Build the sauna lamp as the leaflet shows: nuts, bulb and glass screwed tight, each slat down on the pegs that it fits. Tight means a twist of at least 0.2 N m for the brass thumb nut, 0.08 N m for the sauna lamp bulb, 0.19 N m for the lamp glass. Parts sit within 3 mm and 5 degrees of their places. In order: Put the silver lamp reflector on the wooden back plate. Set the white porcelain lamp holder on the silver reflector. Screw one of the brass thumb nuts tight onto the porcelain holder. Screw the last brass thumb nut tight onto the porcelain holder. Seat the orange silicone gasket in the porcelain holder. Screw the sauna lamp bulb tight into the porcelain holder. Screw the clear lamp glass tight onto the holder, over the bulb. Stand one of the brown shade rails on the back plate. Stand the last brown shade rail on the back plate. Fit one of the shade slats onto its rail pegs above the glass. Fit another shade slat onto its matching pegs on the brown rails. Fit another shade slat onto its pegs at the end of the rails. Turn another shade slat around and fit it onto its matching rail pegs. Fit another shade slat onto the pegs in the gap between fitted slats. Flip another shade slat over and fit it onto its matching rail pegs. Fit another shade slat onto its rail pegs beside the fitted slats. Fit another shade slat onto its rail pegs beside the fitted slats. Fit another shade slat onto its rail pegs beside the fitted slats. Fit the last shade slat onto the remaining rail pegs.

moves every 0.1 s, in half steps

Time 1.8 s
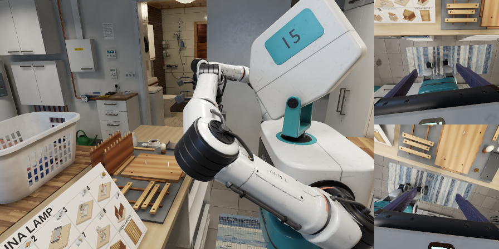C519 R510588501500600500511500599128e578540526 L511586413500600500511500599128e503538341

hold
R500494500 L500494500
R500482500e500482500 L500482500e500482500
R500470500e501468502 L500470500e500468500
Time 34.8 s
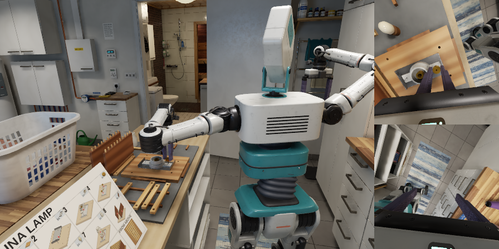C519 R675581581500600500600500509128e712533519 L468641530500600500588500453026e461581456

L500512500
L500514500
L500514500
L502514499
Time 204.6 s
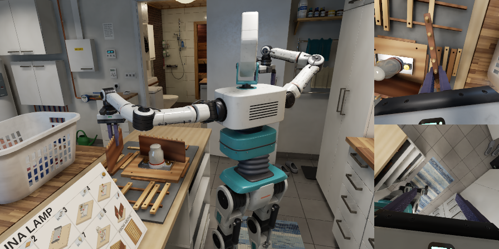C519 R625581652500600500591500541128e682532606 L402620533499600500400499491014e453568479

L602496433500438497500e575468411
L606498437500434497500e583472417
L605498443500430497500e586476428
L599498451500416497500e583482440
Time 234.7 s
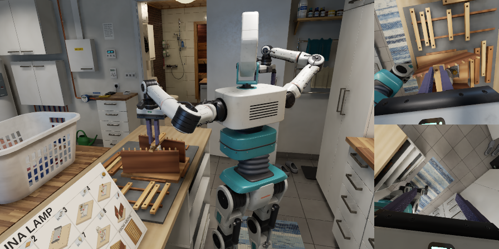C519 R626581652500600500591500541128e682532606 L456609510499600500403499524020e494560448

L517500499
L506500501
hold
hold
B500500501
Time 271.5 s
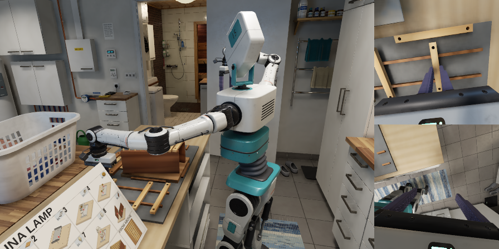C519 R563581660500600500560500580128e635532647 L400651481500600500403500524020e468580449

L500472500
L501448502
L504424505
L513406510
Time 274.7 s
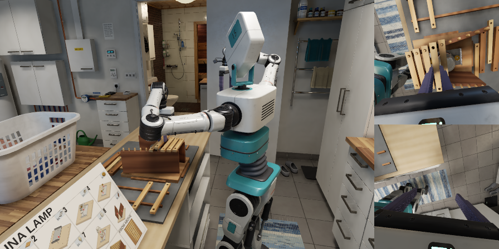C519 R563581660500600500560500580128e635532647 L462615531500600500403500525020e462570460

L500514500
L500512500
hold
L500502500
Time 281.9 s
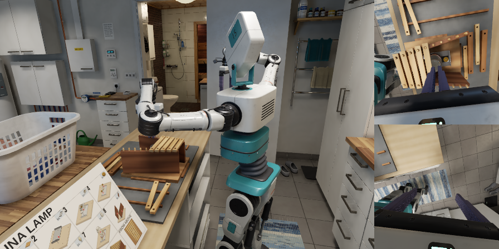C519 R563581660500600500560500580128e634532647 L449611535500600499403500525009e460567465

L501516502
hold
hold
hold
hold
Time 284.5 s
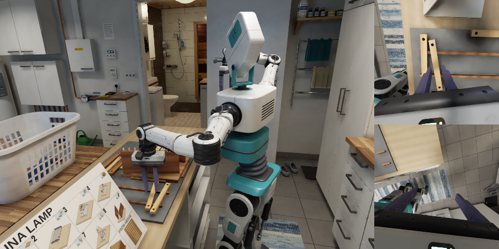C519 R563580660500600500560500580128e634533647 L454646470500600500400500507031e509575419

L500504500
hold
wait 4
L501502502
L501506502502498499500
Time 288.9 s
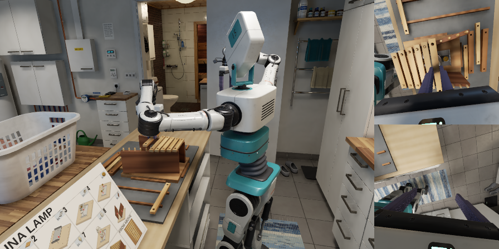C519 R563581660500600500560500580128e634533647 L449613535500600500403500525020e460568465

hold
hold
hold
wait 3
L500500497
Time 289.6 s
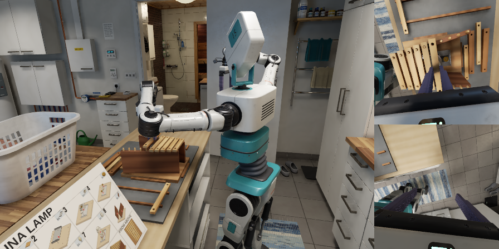C519 R563581660500600500560500580128e634533647 L449613535500600500403500525020e460568464

L500502497
L499508498500502500500
L500514500
L500516500
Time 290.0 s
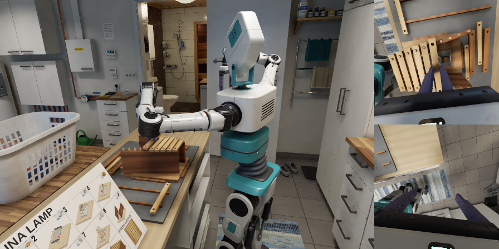C519 R563581660500600500560500580128e634533647 L449616535500600500403500526020e460569464

L500514500
L500508500
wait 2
L500500500500500500515
L500500500500500500508
hold
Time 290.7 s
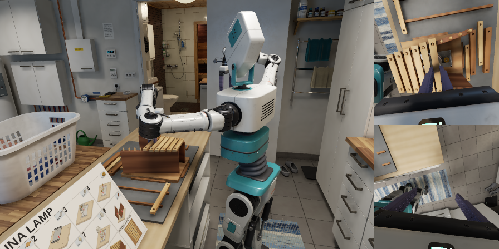C519 R563581660500600500560500580128e634533647 L449617535500600500403500526020e460570463

hold
hold
hold
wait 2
L502488496
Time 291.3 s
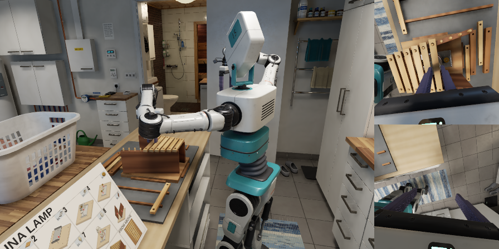C519 R563581660500600500560500580128e634533647 L449617535500600500403500525028e460570463

L503478488
L507480464
L513486436500500500504
L519492411
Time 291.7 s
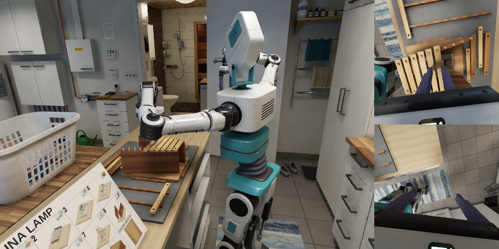C519 R563581660500600500560500580128e634533647 L450613527500600500403500525028e463569456

L524494395
L526498388499498498497
L525504386
L524516387
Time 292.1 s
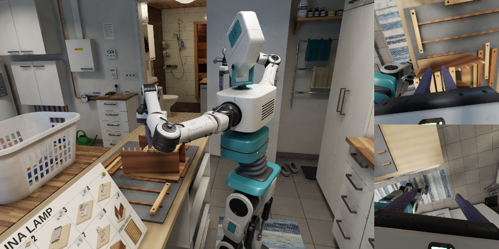C519 R563581660500600500560500580128e634533647 L456613502500600501403500525032e479572436

L525530392
Re501500502 L522548399e605522436
L520564408498500501503e609518448
L518578420
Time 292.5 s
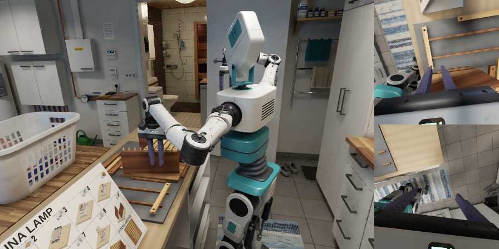C519 R563581660500600500560500580128e635533647 L461623480500600501403499525029e504577421

L517586428
L513582442499498498500
L510572454
L505554473e530502497
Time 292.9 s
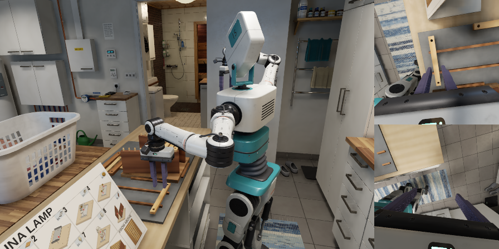C519 R563581660500600500560500580128e634533647 L464641466501600500403501524032e520576417

L501534489e512506499
L500516497
L500504500
hold
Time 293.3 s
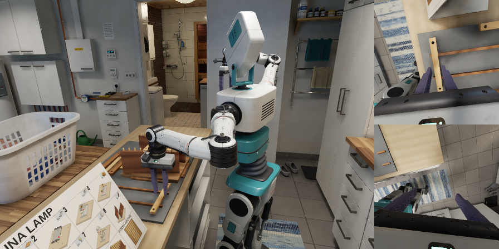C519 R563581660500600500560500580128e634533647 L465646465500600500403500524032e522577416

hold
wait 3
L500510500
L500520500
L500522500
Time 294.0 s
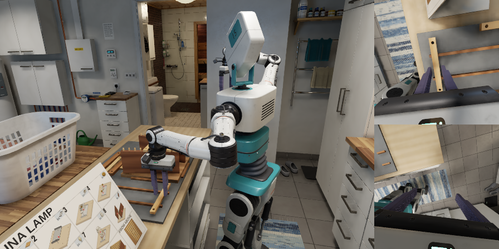C519 R563581660500600500560500580128e634533647 L464648465500600500403500524032e521576416

L501520502
L500512500
hold
L500500500500502500500
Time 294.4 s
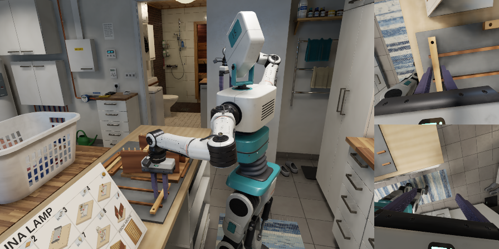C519 R563581660500600500560500580128e634533647 L464651465500600500403500524032e521576416

L500500500500502500478
hold
hold
hold
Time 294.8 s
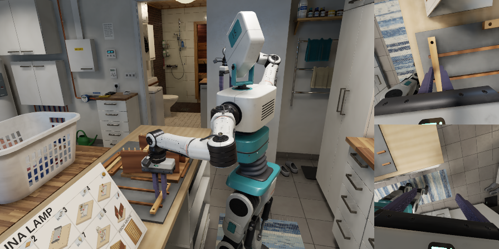C519 R563581660500600500560500580128e634533647 L464651465500600500403500525020e521576416

hold
hold
L500486500
L497468502
L488444507e488506501
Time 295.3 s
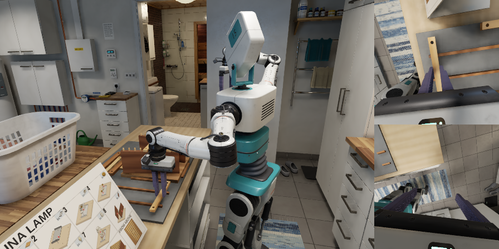C519 R563581660500600500560500580128e634533647 L464648465500600500403500525020e521576416

L475422514e468508505
L456412525e434500513
L436412535e409494523
L428416544e396492536
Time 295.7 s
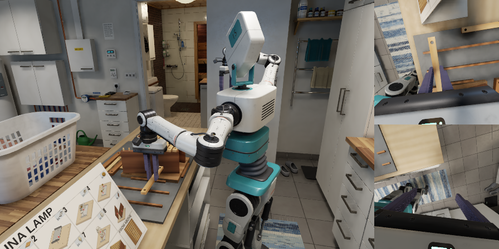C519 R563581660500600500560500580128e634533647 L455629470500600500403500525020e508576419

L428420554
L436428571
L449438588
L466454603
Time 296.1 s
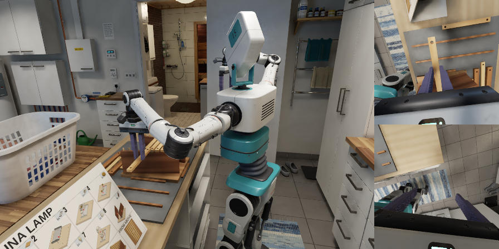C519 R563581660500600500560500580128e634533647 L441613485501600500403501525020e485573432

L482472613
L497486616
L507494619
L511498621e446486580
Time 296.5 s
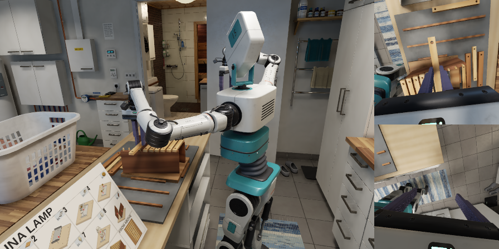C519 R563581660500600500560500580128e634533647 L439608511500600499403501525020e468571449

L513502617e453482583
L512506603e464486574
L510514584e478484556
L505522549e489490529
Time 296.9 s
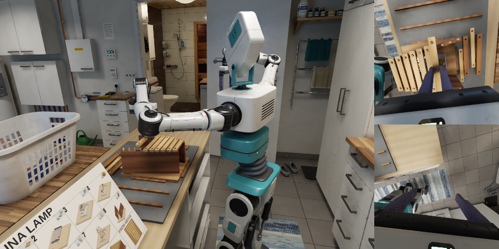C519 R563581660500600500560500580128e634533647 L442610534500600499403501525020e459567466

L502524519
L500516503
L499506498
hold
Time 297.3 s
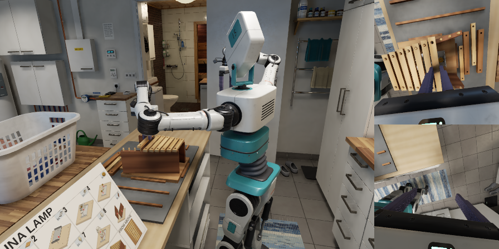C519 R563581660500600500560500580128e634533647 L442614537500600500403500525020e459567467

hold
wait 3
L500500500500502500500
L499502498
L499508498
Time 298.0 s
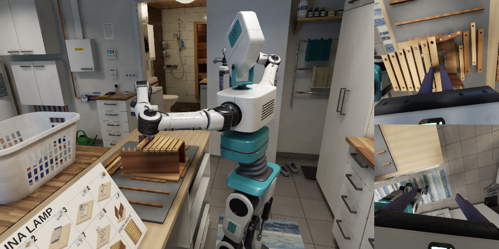C519 R563581660500600500560500580128e634533647 L442614537500600500403500526020e459568467

L500514500
L500516500
L500514500
hold
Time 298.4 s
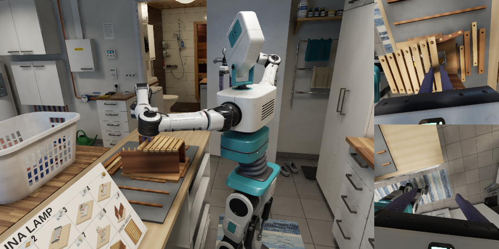C519 R563581660500600500560500580128e634533647 L442617537500600500403500526020e459569466

hold
hold
L500500500500500500514
L500500500500500500508
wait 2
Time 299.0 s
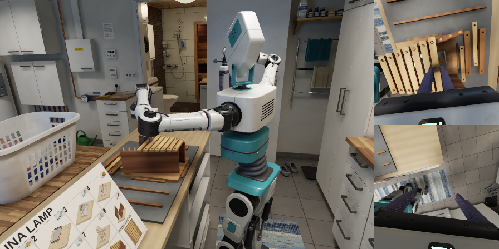C519 R563581660500600500560500580128e634533647 L442617537500600500403500526028e459569466

hold
hold
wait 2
L498490501
L492480503500494500500
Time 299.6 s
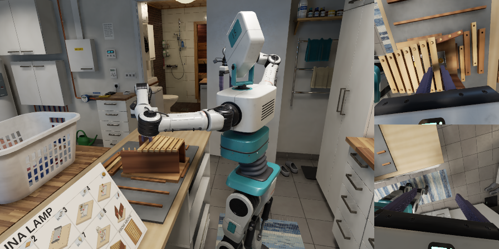C519 R563581660500600500560500580128e634533647 L441616537500600500403500525028e459569466

L480482510500470500500
L468492517500442500500
L456502525498420501500
L448506528500406503504
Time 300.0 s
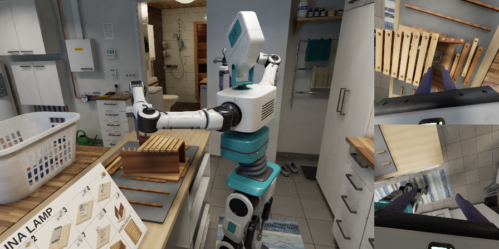C519 R563581660500600500560500580128e634533647 L433614541500600500403500476028e457567472

L444506529501402502500e491488540
L442506530501400502500
L446508532500400503500
L452512533498402501500
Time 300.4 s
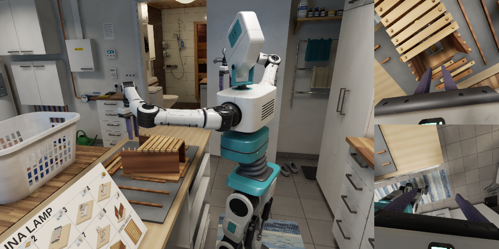C519 R563581660500600500560500580128e634533647 L421616548501600499447500415032e455566482

L457514533501402502500
L462516532501400502500
L467520533500400503500
L474526538500402503500
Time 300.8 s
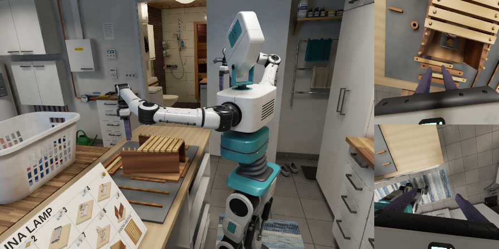C519 R563580660500600500560500580128e634533647 L413620555501600500522500402032e454566493

L480544556500402503500
L487562571501402502500
L505574578501406502500
L521578575500414500500
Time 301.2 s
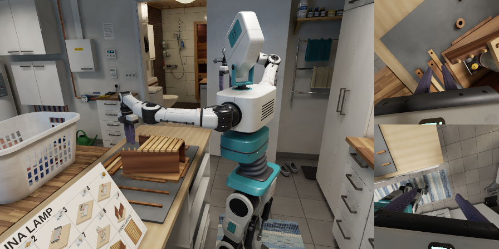C519 R563581660500600500560500580128e634533647 L413634571501600500582499442032e455571508

L525574564501426502500
L522566551500440503500
L516550530500464500500
L507532512
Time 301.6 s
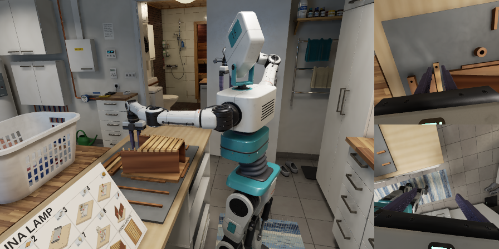C519 R563581660500600500560500580128e634533647 L417647580501600499597499476032e458578517

L500514503
L500504500
hold
hold
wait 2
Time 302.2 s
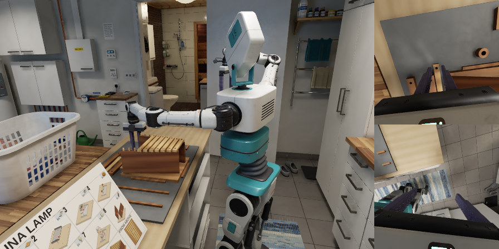C519 R563581660500600500560500580128e634533647 L417648580500600500597500476032e458579517

hold
L500510500
L499520498
L499524498
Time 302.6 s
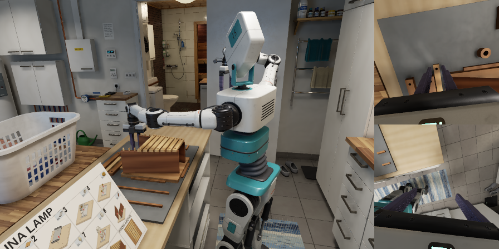C519 R563581660500600500560500580128e634533647 L417651580501600500597499476032e458580517

L498520501
L501512502501500502500
hold
hold
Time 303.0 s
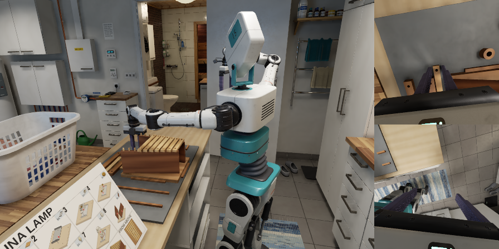C519 R563581660500600500560500580128e634533647 L417653580500600500597500476032e458581517

L499500498500500500478
hold
L500500500
hold
hold
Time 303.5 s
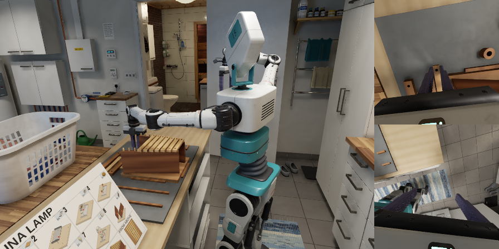C519 R563581660500600500560500580128e634533647 L417653580500600500597500476020e458581517

hold
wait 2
L500488500
L500472500
L500450500
